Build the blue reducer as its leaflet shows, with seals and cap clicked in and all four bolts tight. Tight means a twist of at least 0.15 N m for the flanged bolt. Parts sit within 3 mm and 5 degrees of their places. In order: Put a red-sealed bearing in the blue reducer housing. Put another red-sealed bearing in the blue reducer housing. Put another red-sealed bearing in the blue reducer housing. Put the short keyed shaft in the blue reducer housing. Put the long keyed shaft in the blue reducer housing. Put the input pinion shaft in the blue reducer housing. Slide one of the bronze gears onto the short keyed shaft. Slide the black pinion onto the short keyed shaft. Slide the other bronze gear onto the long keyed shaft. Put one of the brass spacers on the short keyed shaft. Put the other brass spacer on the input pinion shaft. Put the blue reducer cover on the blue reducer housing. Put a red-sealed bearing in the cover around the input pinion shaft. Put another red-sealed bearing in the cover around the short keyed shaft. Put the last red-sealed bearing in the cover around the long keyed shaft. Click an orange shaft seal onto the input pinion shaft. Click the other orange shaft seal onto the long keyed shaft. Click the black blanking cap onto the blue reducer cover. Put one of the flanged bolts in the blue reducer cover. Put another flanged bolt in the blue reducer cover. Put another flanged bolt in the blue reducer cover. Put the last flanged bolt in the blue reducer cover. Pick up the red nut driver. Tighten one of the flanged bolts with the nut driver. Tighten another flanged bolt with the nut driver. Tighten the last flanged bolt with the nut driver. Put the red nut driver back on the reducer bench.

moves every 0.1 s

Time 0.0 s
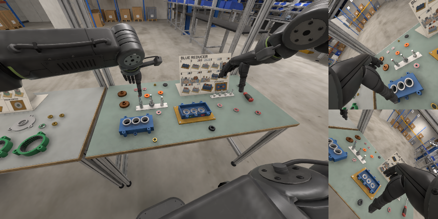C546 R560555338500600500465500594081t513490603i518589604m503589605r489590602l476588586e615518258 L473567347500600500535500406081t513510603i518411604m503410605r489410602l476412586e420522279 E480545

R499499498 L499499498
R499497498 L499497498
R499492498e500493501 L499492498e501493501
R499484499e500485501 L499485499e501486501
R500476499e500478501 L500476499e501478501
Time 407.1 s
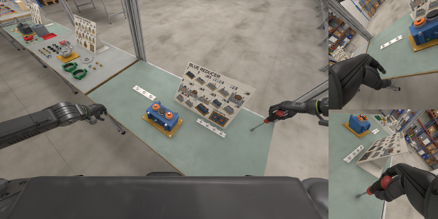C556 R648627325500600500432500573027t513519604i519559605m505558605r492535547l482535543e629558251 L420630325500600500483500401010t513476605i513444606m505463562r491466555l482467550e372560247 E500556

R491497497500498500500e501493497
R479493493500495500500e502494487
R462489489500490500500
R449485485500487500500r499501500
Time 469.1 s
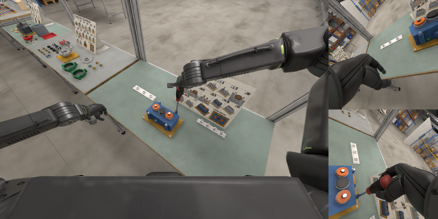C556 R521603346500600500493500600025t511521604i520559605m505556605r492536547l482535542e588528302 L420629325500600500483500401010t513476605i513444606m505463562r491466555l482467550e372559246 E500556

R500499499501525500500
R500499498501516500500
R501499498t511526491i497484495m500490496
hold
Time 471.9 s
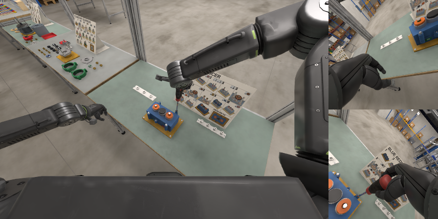C556 R521604346500600500545500589025t512520604i521559605m506556605r492536547l482535542e571519305 L420630325500600500483500401010t513476605i513444606m505463562r491466555l482467550e373559246 E500556

hold
hold
hold
hold
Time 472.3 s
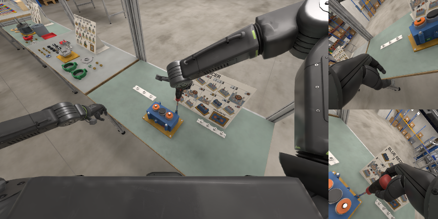C556 R521604346500600500545500589025t513520604i521559605m506556604r492536547l482535542e571519305 L420630325500600500483500401010t513476605i513444606m505463562r491466555l482467550e373559246 E500556

hold
R501499499500500500500t510525491i497484495m499491497
R501499499500498500500t506512497i498493498m500496498
R501499499500496500500t499500500i500501500m500501500
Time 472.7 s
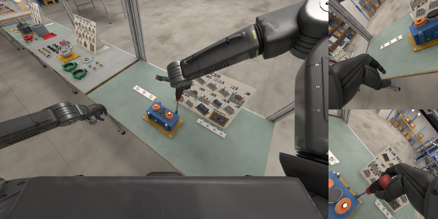C556 R521604346501600500543500590026t513519604i521560605m505557604r492536547l482535542e571519305 L420630325500600500483500401010t513476605i513444606m505463562r491466555l482467550e373559246 E500556

R501499499501492500500t500499500
R501500499500479500500t500499500i500501500m500502500
R501500498500464500500t501498500i500502500m500502500e536512493
R501500498500453501500t501497500i500504500m500504500e552522490
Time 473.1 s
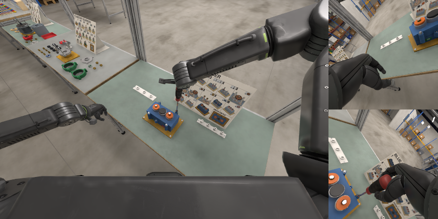C556 R521604346501600500525500597030t513517604i521562605m505559605r492536547l482535542e576520303 L421630325500600500483500401010t513476605i513444606m505463562r491466555l482467550e373559246 E500556

R502500498500447501500t500495500i500505500m500505500r500500501l500499503e555525487
R503500499500445501500t500497500i499502500r500498505e551526485
R502499499501448501500t500499500i499499500r500499504l500498505
R501499499501462501500l500499502
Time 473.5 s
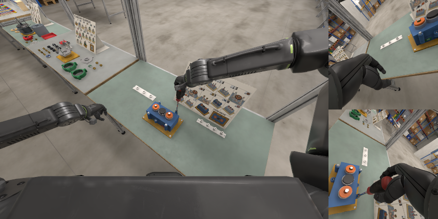C556 R520604346501600499467501594038t513514604i520565605m505563605r492534551l482534546e592527299 L420629325500600500483500401010t513476605i513444606m505463562r491466555l482467550e372559246 E500556

Rt500501500r500500502l500500501
R501499499l500500501
Rt500503500i500497500m500498500r500499504l501499503
Rt500505500i500495500m500496500
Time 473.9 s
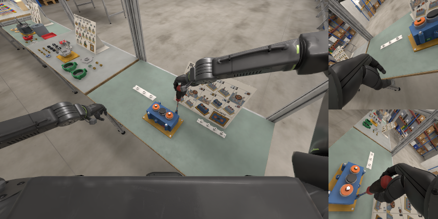C556 R521603346500600500450500587034t513516604i520562605m505563605r492534555l482533549e595528298 L420629325500600500483500401010t513476605i513444606m505463562r491466555l482467550e373559246 E500556

Ri500495500m500496501
Rt500504500i500495500m500496501
Rt500504500i500495500m500496500
Rt499500500i500499500m500499500
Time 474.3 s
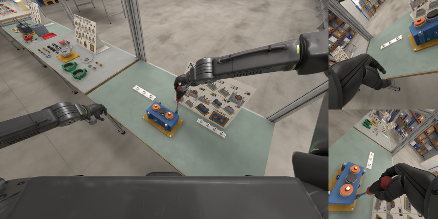C556 R521603346500600500450500587027t513518605i520557606m505559606r492533556l482532550e595528298 L420629325500600500483500401010t513476605i513444606m505463562r491466555l482467550e372559246 E500556

Rt501512497i499495498m500495497r500500499l500501499
Rt502525492i498490496m499489495r500500497l500500498
R501500499500502500500t504532488i498486495m499485494
R501499499500512500500t503530489r500500497l501500498
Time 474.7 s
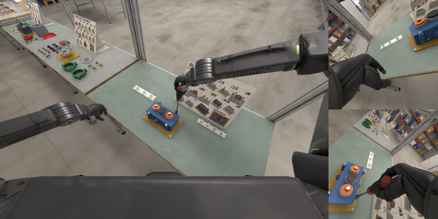C556 R521604346500600500451500587023t513521604i520556605m505558605r492533553l482532548e595528298 L420629325500600500483500401010t513476605i513444606m505463562r491466555l482467550e373559246 E500556

R501499498500525500500t503530488i498484495m500485494l501501498
R500499498500534500500r500500498
R500499498501537500500m500484494r500500498l500500498
R500499499501528500500t508529488i498487496r500500498l500500498e480500511
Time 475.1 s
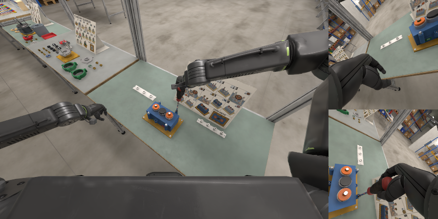C556 R521603346500600500485500599023t506521604i520555605m506559605r492533551l483533545e592529300 L420629325500600500483500401010t513476605i513444606m505463562r491466555l482467550e373559246 E500556

R500499499501517500500
Rt513526491i498489497m498485495r500501498l500501498
R502499499t514524492i499490497m498486495
Rt515523492i499491497m498487495
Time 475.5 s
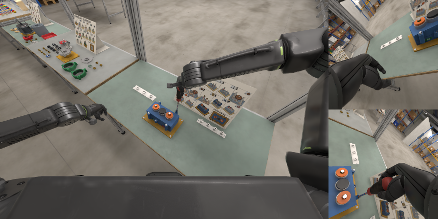C556 R521604346500600500494500600023t506521604i521554605m505558605r492534548l482534543e589528302 L420630325500600500483500401010t513476605i513444606m505463562r491466555l482467550e373559246 E500556

Rt515521494i498492498m499488496r499501499l500501499
Rt514519494i497493498m499489496
Rt514519495m500490497
Rt513518495m500491497r500501499
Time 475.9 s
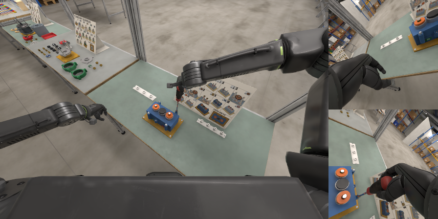C556 R521604346500600500494500600023t509521604i520556605m505557605r491535548l482535543e589528302 L420630325500600500483500401010t513476605i513444606m505463562r491466555l482467550e373559246 E500556

Rt513519494i498491497
hold
hold
R501500499500514500500t512523492i498489496m500490496
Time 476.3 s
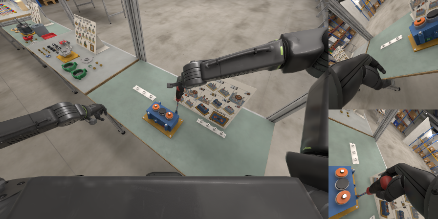C556 R521604346500600500494500600023t510521604i520556605m505557605r492536547l482535543e589528302 L420630325500600500483500401010t513476605i513444606m505463562r491466555l482467550e372559246 E500556

R501500499500524500500t512524491i498488496m500489495
R500499498500524500500t513525491i498487496
R500499499500516500500t514526490i497487496m499488495
Rt516526490m498487495
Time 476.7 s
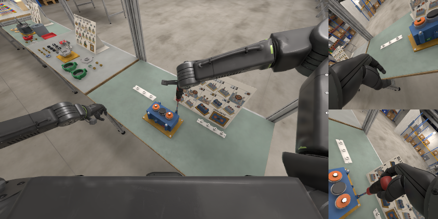C556 R521604346500600500516500599023t507521604i521555605m506558605r492536547l482535543e585529304 L420630325500600500483500401010t513476605i513444606m505463562r491466555l482467550e373559246 E500556

R501499499500504500500
Rt517524491m499488496
Rm501490496
Rt516523492i497488496m501491497
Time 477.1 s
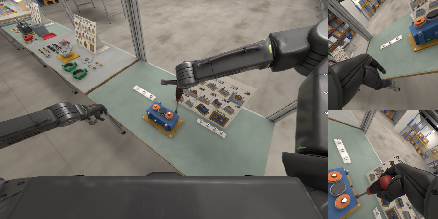C556 R521604346500600500518500598022t509522604i521556605m504556605r492536547l482535543e584529304 L420629325500600500483500401010t513476605i513444606m505463562r491466555l482467550e372559246 E500556

Rt515522492
R501499499500504500500t515521493m500492497e493495501
R501499499500507500500i496487496e488493502
R501499499500509500500
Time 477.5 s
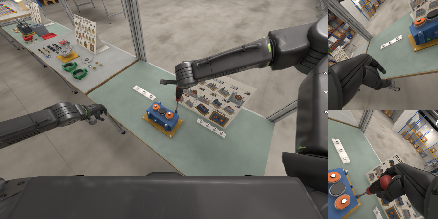C556 R521604346500600500521500598022t509522604i521556605m504556605r492536547l482535543e583528304 L420629325500600500483500401010t513476605i513444606m505463562r491466555l482467550e372559246 E500556

R500499499500508500500e487491502
hold
hold
hold
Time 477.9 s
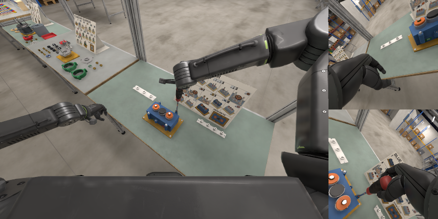C556 R521604346500600500526500597022t508521604i521557605m504556605r492536547l482535543e580525305 L420630325500600500483500401010t513476605i513444606m505463562r491466555l482467550e373559246 E500556

R501499499500502500500
hold
hold
hold
